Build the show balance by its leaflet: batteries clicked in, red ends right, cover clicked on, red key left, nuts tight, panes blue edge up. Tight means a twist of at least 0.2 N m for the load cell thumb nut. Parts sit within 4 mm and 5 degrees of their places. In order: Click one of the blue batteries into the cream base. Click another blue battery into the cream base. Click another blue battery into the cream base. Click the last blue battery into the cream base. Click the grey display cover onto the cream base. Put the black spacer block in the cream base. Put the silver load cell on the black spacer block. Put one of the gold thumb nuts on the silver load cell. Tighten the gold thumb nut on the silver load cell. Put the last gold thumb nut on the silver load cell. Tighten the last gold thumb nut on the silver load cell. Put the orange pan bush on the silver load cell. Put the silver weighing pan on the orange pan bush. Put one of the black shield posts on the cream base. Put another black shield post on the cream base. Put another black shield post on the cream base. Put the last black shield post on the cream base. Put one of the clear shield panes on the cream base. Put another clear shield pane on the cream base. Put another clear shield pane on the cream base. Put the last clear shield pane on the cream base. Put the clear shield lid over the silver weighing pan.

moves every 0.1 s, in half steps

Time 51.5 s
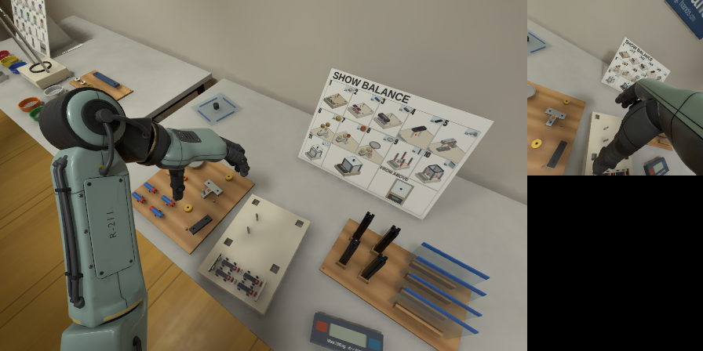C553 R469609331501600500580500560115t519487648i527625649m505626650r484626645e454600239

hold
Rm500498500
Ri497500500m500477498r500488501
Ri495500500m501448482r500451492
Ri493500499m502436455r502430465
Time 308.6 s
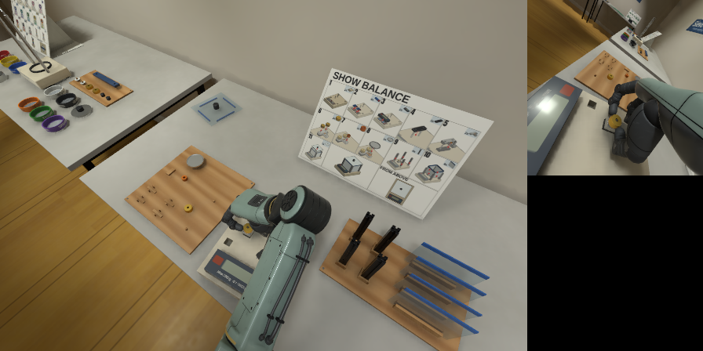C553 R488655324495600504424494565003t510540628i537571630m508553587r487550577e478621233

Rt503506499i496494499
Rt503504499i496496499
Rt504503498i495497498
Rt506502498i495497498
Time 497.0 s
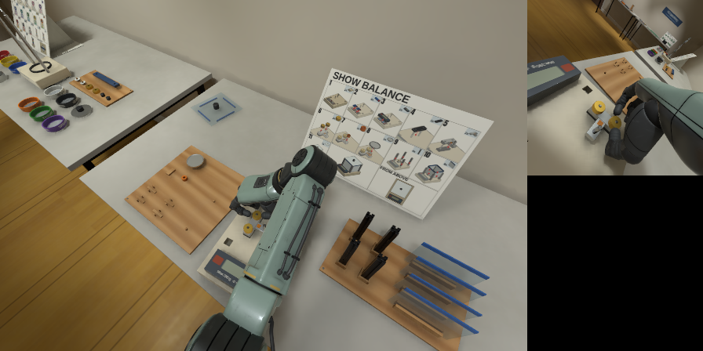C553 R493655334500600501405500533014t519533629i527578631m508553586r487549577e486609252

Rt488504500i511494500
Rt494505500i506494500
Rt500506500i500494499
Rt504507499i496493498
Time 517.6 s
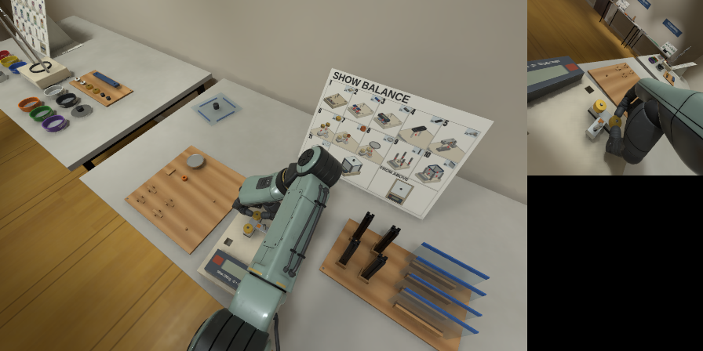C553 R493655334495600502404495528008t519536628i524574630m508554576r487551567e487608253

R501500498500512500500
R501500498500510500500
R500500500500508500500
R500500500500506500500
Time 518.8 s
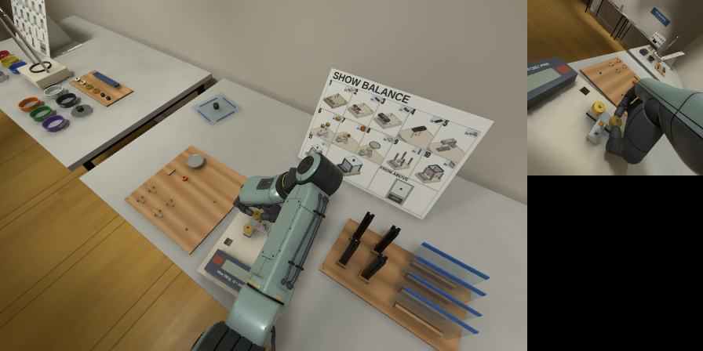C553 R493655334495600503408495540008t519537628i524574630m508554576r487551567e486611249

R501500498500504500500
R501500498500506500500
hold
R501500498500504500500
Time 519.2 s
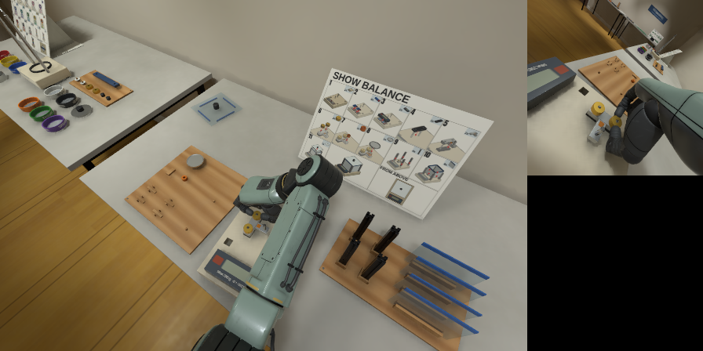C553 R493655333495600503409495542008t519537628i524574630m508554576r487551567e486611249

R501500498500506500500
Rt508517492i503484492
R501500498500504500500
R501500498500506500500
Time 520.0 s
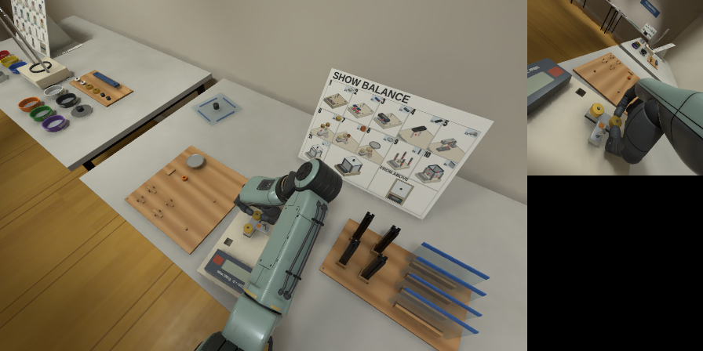C553 R493655333495600503414494550008t520537628i525574630m508554576r487551567e485613246

R501500498500512500500
R499500497498514499500
R499500497498514499500
R499500497500510500500
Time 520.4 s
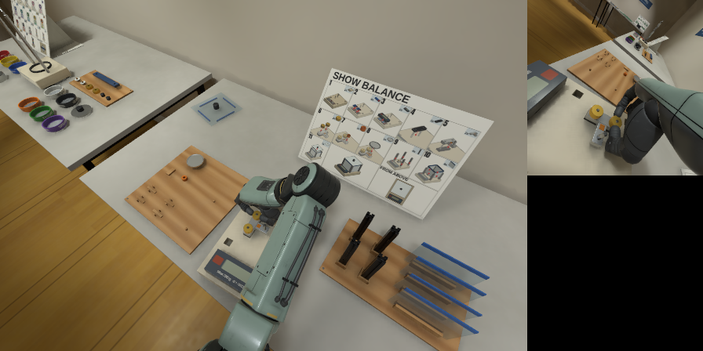C553 R493655333496600503418495558008t520537628i525574631m508554576r487551567e483615244

R501500498501506498500
R501500498501504498500
Rt508517492
hold
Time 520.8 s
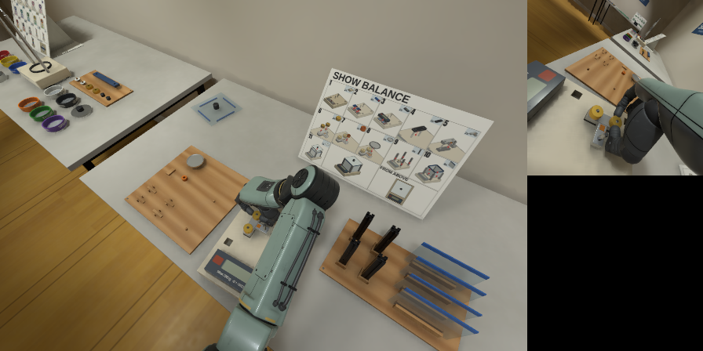C553 R494655333496600504420495559008t521537628i525574631m508554576r487551567e483615243

hold
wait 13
Rt508517492
hold
hold
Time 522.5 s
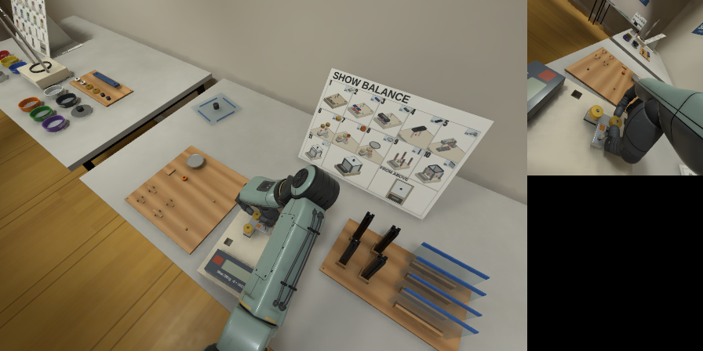C553 R494655333496600504420495559008t522537628i525574631m508554576r487551567e483615243

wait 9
Rt505511495i501489495
Rt501503499i500497499
Rt500499500i500501500
hold
Rt500499500i500501500
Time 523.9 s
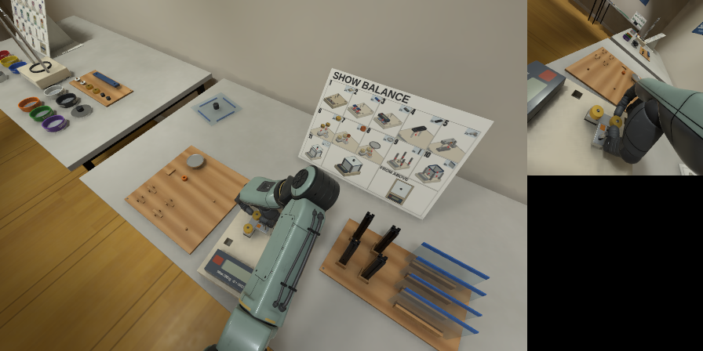C553 R494655333496600504420495560010t523536629i525576631m508554576r487551567e483615243

Rt500498500
Rt501495500i500503500
Rt500494500i499506499m500499505r500498504
Rt500497500i498506499m500500507r500497507
Rt499501500i498503499m500500507r500497508
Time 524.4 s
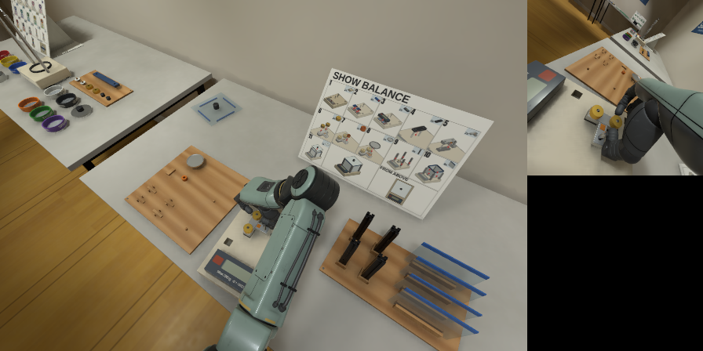C553 R494655333496600504420495560019t523530628i524581630m508553580r487549571e483616243

Ri499500500m500500507r500499507
Rm500499506r500500505
Rm500499505
Rr500500502
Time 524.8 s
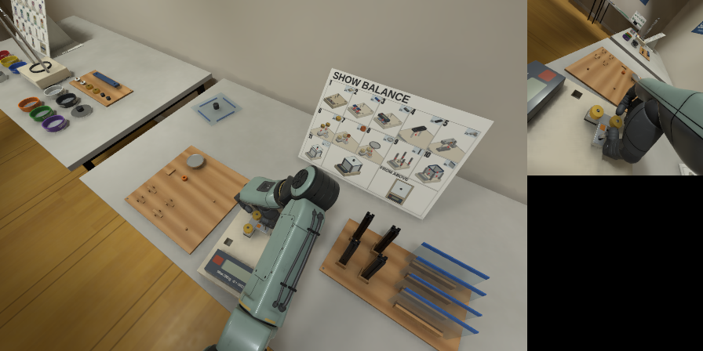C553 R494655333496600504420495560016t522532628i523581630m508553588r487548578e483616243

hold
R500496500
R500486500t500502499i500497499m500500499r500500499
R497474501t500500501i500499500m500500501r500501500
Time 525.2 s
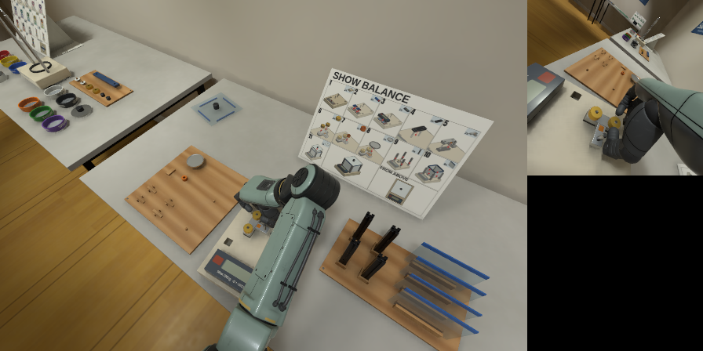C553 R494654333496600504420495560015t522532628i523581630m508552589r487548579e483615243

R493466503t500500501
R482466513499506502500m500500501r500500501
R461476527499518502500
R442490539498526499500t500500499
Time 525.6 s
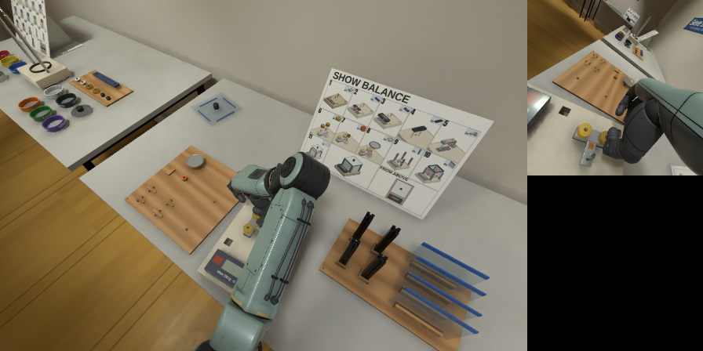C553 R487647337496600503426495567015t522532629i523580630m508552590r487548580e481615244

R430500546498528499500
R428504549500530500500
R428506549503530499500
R428506549503530499500
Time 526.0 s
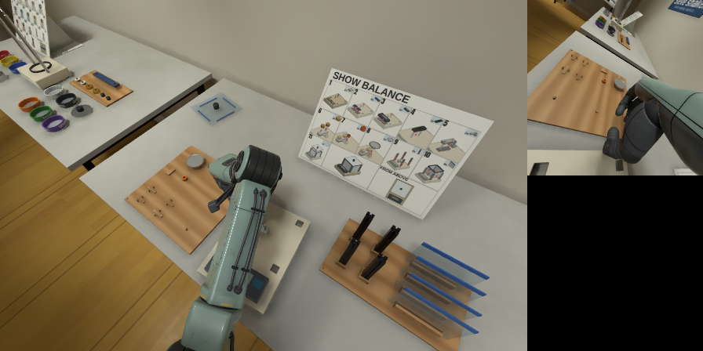C553 R472648348498600503443496582015t522532628i523580630m508552590r487548580e473616245

R429506552501530498500
R429506552500528500500
R429510552502522501500
R430512550503514499500
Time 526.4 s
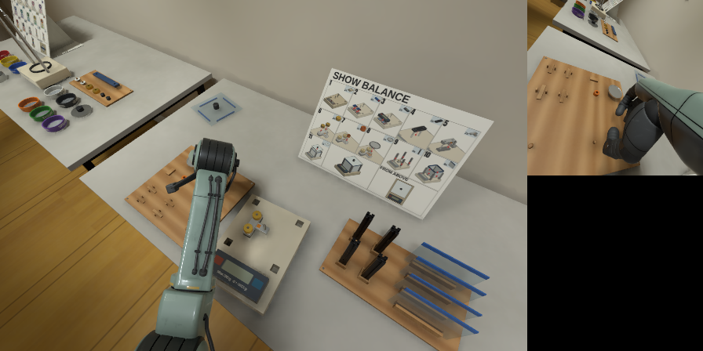C553 R456650360498600503459497591015t522532628i523580630m508552590r487548580e465615249

R431516548
R433518550503502499500
R433520550
R435520546
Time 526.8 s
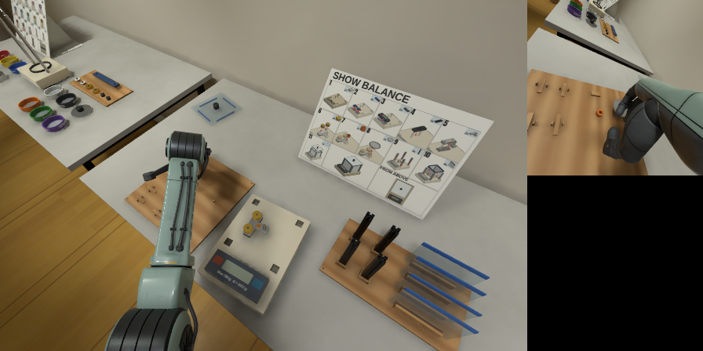C553 R441654370499600503461497592015t522532628i523580630m508552590r487548580e459610257

R447520538
R462522526
R480524513
R492522505
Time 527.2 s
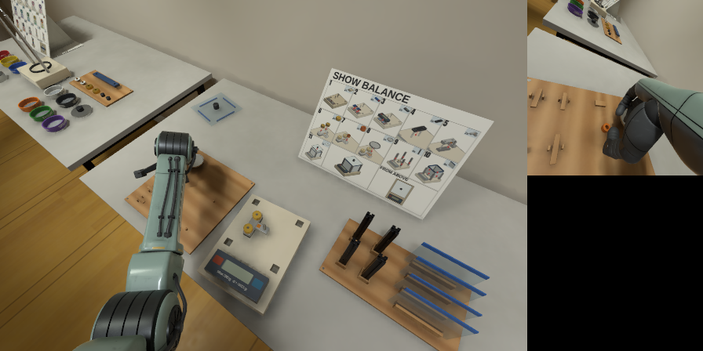C553 R433659375499600503461496592015t522532628i523580630m508552590r487548580e455607262

hold
hold
hold
R502500501
R502504501
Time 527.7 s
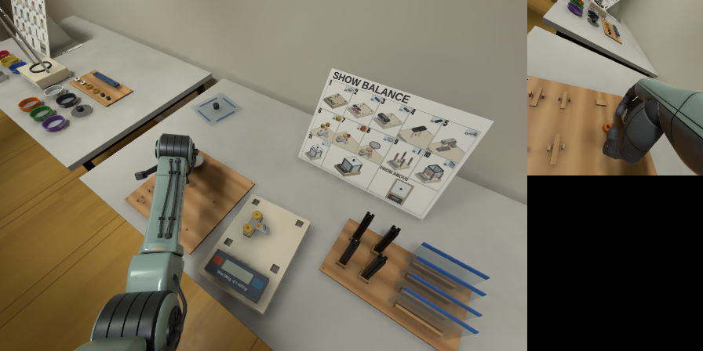C553 R433660375499600504461496592015t522532628i523580630m508552590r487548580e455607262

R500508500
R500510500
R499510502
R499510502
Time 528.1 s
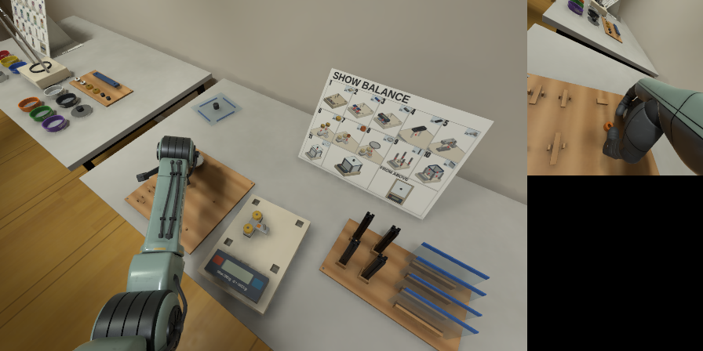C553 R433662376499600504461496592015t522532628i523580630m508552590r487548580e455606262

R500512500
R500512500
R500512500
R500510500
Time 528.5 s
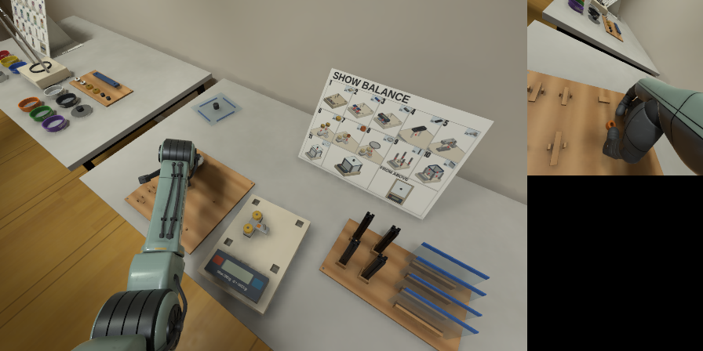C553 R433665376499600504461496592015t522532628i523580630m508552590r487548580e455606262

R501510498
R501510498
R500508500
R500506500
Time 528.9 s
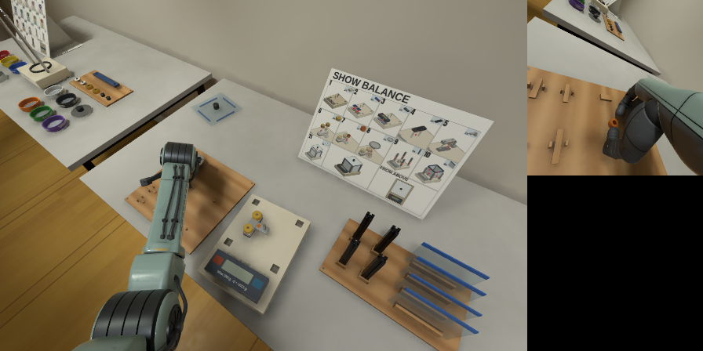C553 R433667376499600504461496592015t522532628i523580630m508552590r487548580e455606262

R500504500
R500504500
R500504500
hold
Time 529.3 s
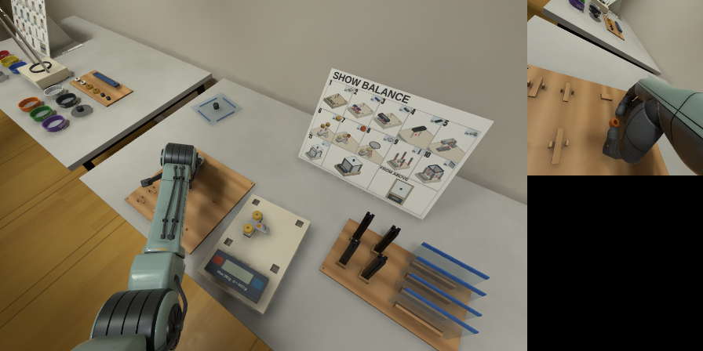C553 R433668376499600504461496592015t522532628i523580630m508552590r487548580e455606262

R500502500
R500502500
R500502500
R500502500
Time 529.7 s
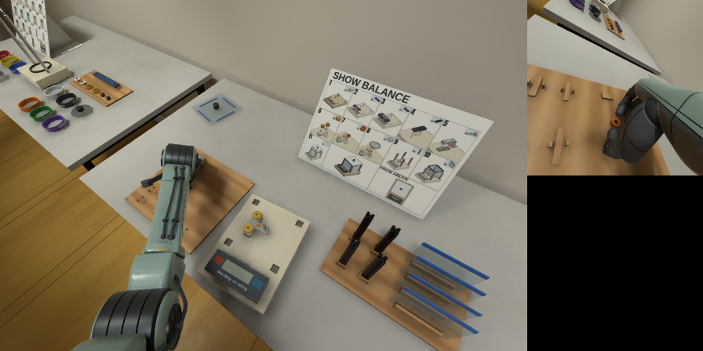C553 R433668376499600504461496592015t522532628i523580630m508552590r487548580e455606262

R501504498
hold
R500502500
R500500500t500499501
hold
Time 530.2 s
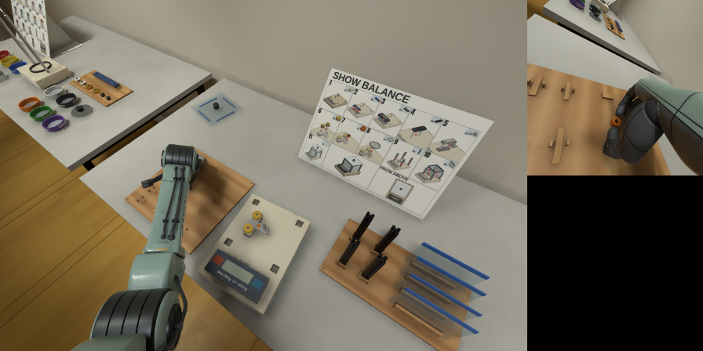C553 R433669376499600504461496592015t522532628i523580630m508552590r487548580e455606262

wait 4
Rt500503500i500497500
Rt500505500i500495500
hold
Ri500495500
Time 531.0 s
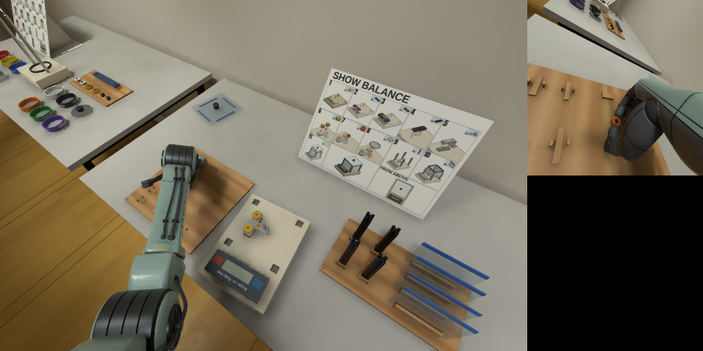C553 R433669376499600504461496592009t522536628i523576630m508552590r487548580e455606262

Ri500495500
Rt500501500
Rt500502500i500495500
R502502501t500499500i500499500m500500499
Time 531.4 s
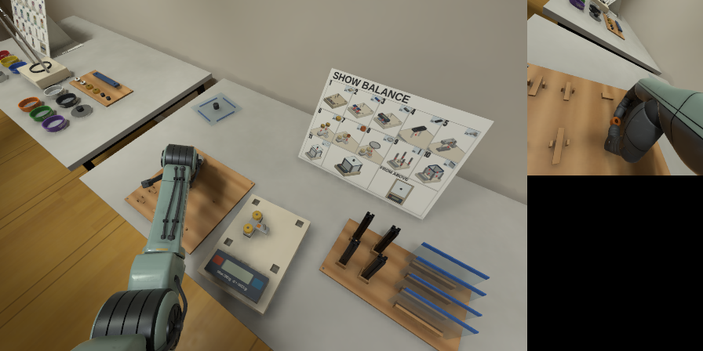C553 R433669376499600504461496592005t522538629i524572631m508552590r487548580e455606262

Rt501501499i501498499m500500497r500500497
Rm500499496r500500496
Rt500504499i500497499m500500496
Rm500500496r500500496
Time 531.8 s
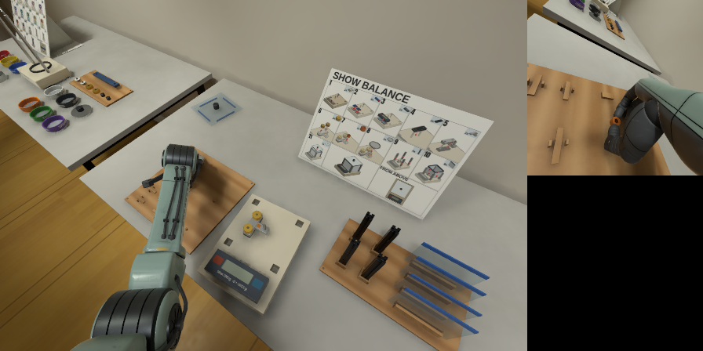C553 R433669376499600504461496592005t523538628i525571630m508552586r487548576e455606262

Ri500497499m500500496
R500502500i501496499m500500496r500500497
Rm500500496r500501497
hold
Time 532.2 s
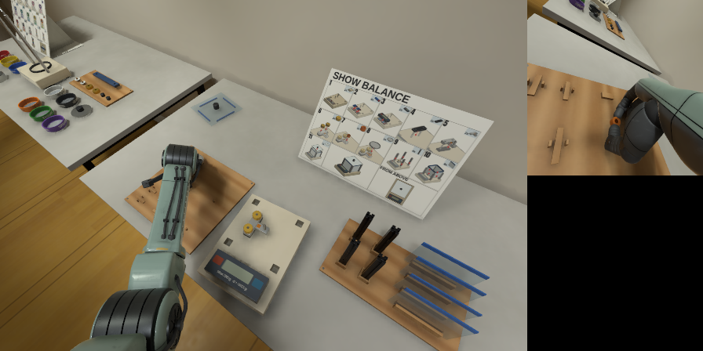C553 R433669376499600504461496592004t522538628i525571630m508552580r487549572e455606262

Rt501503499m500501497r500501497
R500498500
R500496500r500501498
R500492500
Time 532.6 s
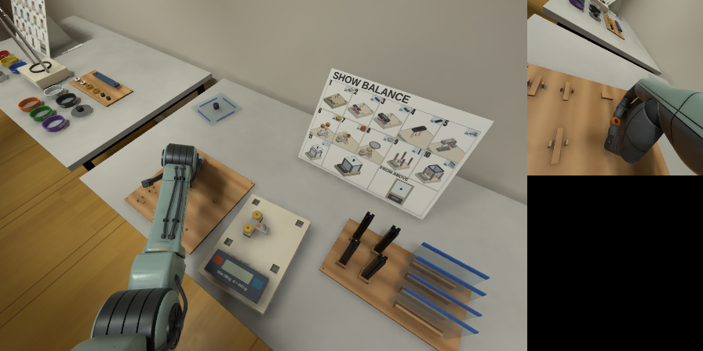C553 R433668376499600504461496592005t522538628i525571631m508553578r487550569e455606262

R500486500
R500482500
R498482499
R498482499
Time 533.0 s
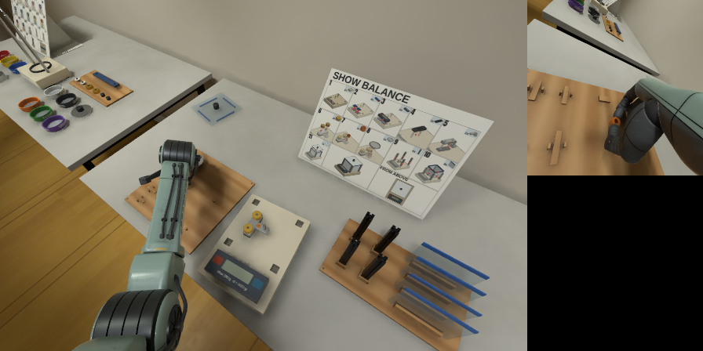C553 R433665376499600504461496592005t522538628i525571631m508553578r487550569e455606262

R500482500
R500482500
R500484500
R500488500
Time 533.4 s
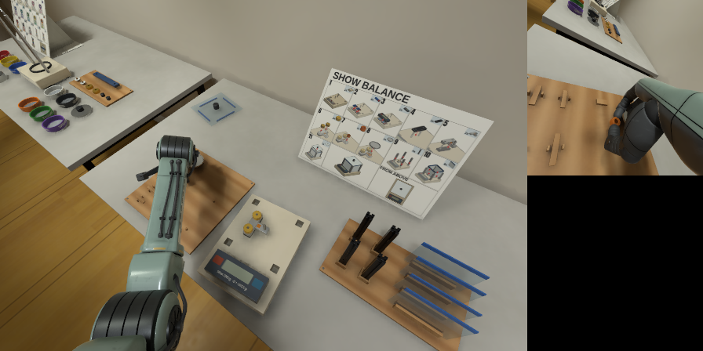C553 R433661376499600504461496592005t522538628i525571631m508553578r487550569e455606262

hold
hold
hold
R505490496
R511478490
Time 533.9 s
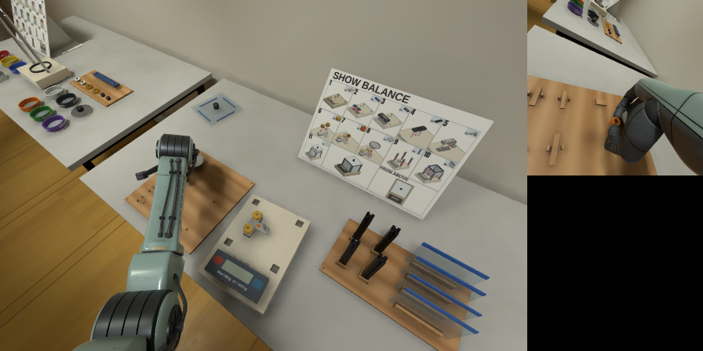C553 R434660375499600504461496592005t522538628i525571631m508553578r487550569e455607262

R518468487
R522460483
R530456476
R537456472497504501500
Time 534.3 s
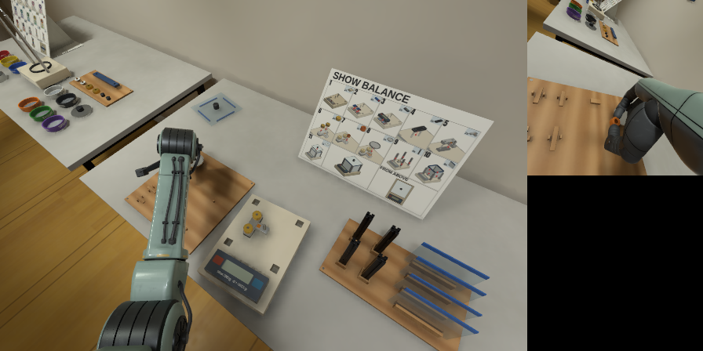C553 R439651372499600505461495592005t522538628i525571631m508553578r487550569e457609258

R547468464497512501500
R554484456498518499500
R559494452498522499500
R561498453500524500500
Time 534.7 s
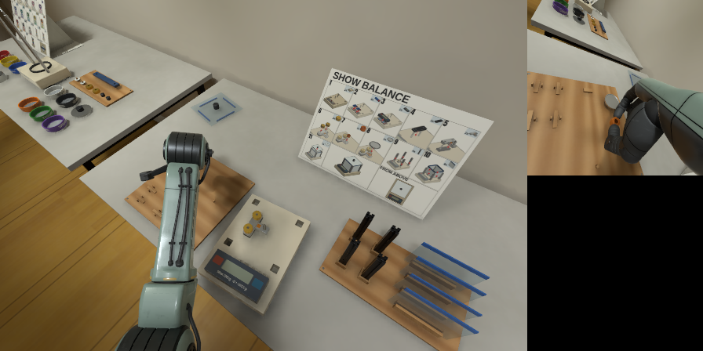C553 R450646363499600504473496596005t522538628i525571631m508553578r487550569e460615250

R562502452498524499500
R562502452498522499500
R562502452498522499500
R562502452498522499500
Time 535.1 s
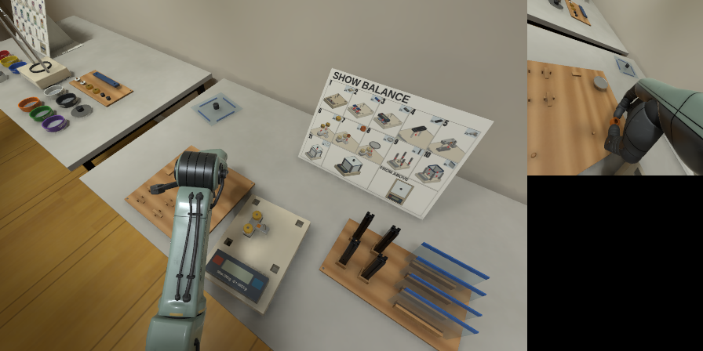C553 R464647352500600505490495599005t522538628i525571631m508553578r487550569e463620240

R562500452498522499500
R560500451498524499500
R562502452498524499500
R561502453498522499500
